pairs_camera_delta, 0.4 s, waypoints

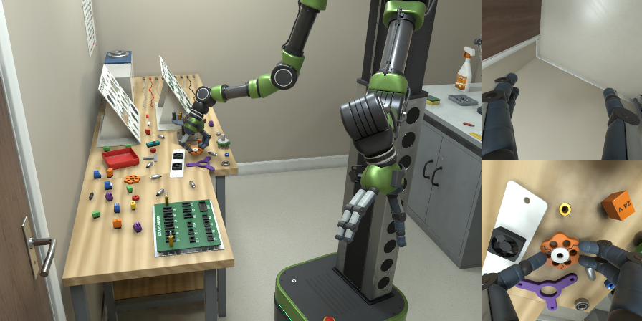R -192 -42 2011, 2 89 45, 75 -31 58, 42, tips 0 -29 128, 12 31 131, -12 30 131. L 260 148 918, -16 99 -3, 87 15 47, 126, tips 0 75 145, 12 -74 147, -12 -74 147. Base. Camera 1654, 1 -90 -43

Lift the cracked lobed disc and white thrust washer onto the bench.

R: position x=+0 y=+3 z=-1 grip=-15 thumb thumb_x=+0 thumb_y=+6 thumb_z=-1 index index_x=+0 index_y=-5 index_z=-2 middle middle_x=+0 middle_y=-6 middle_z=-2 | L: position x=+0 y=+0 z=+0 | base forward=+0 left=-1 turn_left=+0.0
